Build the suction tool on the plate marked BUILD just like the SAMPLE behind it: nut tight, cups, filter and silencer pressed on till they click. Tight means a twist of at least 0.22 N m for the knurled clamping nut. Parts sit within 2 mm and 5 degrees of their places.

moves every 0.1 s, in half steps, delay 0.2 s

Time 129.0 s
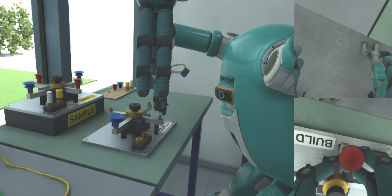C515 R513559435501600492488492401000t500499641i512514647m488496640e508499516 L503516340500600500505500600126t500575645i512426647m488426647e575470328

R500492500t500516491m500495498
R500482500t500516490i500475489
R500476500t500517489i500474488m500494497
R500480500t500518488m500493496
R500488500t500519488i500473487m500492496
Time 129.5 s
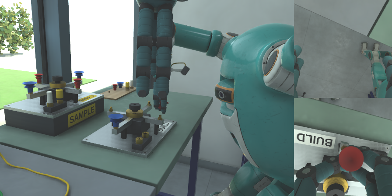C515 R513557435501600492489492401000t500500641i512514647m488495640e508498516 L503516340500600500505500600126t500575645i512426647m488426647e575470328

Rt500520487i500472486m500492495
Rt500520486m500491495
Rt500521485i500471485
R500498500t500522485m500490494
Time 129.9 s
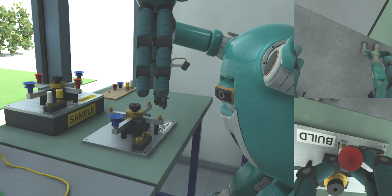C515 R513554435501600492488492401000t500500641i512513647m488495640e508497516 L503516340500600500505500600126t500575645i512426647m488426647e575470328

R499482506
R497466514499500497500
R495472531500500496500e506486532
R493488550501500494500e507494544
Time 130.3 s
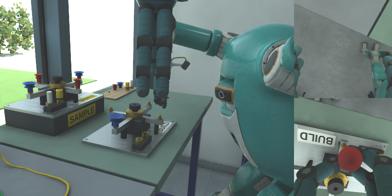C515 R513553436501600492488492401000t500500641i512513647m488495640e508496516 L503516340500600500505500600126t500575645i512426647m488426647e575471328

R492500556502498492500e507504553
R492506556502498492500
R492506556502500492500
R491508558502500492500
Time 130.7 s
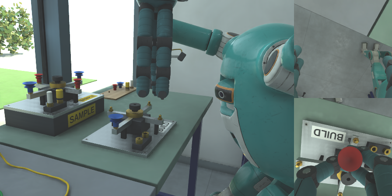C515 R512549445505600492488493401000t500500641i512513647m488495640e510495525 L503516340500600500505500600126t500575645i512426647m488426647e575470328

R492508556502500492500
R492510556500500491500
R492512556501500489500
R491512558503500490500
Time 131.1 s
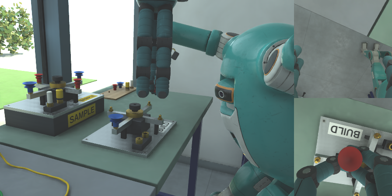C515 R510551457511599493488494401000t500500641i512513647m488495640e512498536 L503516340500600500505500600126t500575645i512426647m488426647e575470328

R490510555502498492500e519506543
R491510554502498492500e519504541
R492510556503500490500e520504539
R492510556503500490500
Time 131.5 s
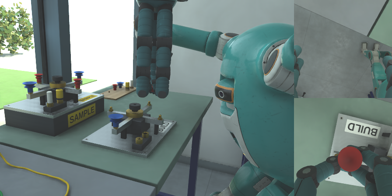C515 R509553469518598493488495401000t500500641i512513647m488495640e516501546 L503516340500600500505500600126t500575645i512426647m488426647e575470328

R492510556503500490500
R492512556502500492500
R490514555502500492500
R491514554500500491500
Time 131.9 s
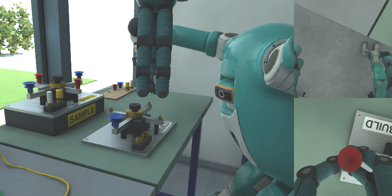C515 R507555481525597495488498401000t500500641i512513647m488495640e520502555 L503516340500600500505500600126t500575645i512426647m488426647e576470328

R493518555500498491500
R493520555502498492500
R492526552502500492500
R493530546502500492500
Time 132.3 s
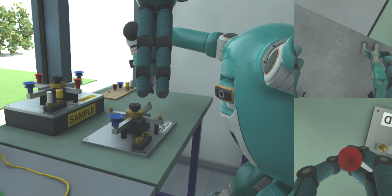C515 R505558493531595495489498401000t500500641i512513647m488495640e525505562 L503516340500600500505500600126t500575645i512426647m488426647e575470328

R494540535
R495548522502500496500
R496550512e499516502
R498546504
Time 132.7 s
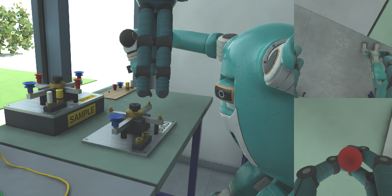C515 R504564502536593496489500401000t500500641i512513647m488495640e528508566 L503516340500600500505500600126t500575645i512426647m488426647e576470328

R500536500500500500500
R500524500
R500518500
R500514500
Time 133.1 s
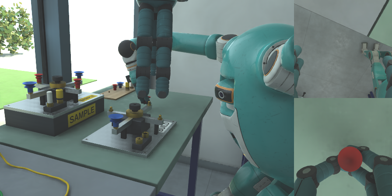C515 R504575505537593496489501401000t500500641i512513647m488495640e528512566 L503516340500600500505500600126t500575645i512426647m488426647e575470328

hold
hold
hold
Rt500519488i500474487m500493496
